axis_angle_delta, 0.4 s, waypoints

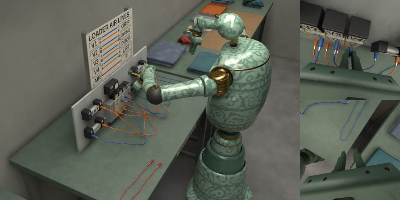R 400 -336 225, 15 15 -98, 71 -71 0, 26. L 572 184 137, 51 -1 -86, 0 -100 1, 11. Base. Camera -254 1626 1234, 36 -74 -57, -89 -45 1

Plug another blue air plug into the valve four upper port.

right position: 0.0 0.0 0.0
left position: 1.4 0.0 0.0; rotation: -0.01 -0.51 -0.86 0.8; gripper: 0.7
base: 0.0 0.0 0.0
